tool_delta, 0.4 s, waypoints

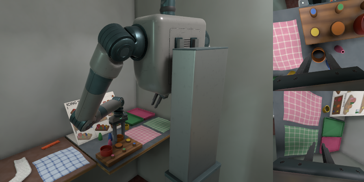R 136 490 1366, -31 90 31, -61 -44 66, 28. L -130 635 1119, 0 100 0, -71 0 -71, 57. Base. Camera 658, 0 26 97, 100 2 0

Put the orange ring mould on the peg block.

R500500500500499499500 L538533453500500501498 B500500500
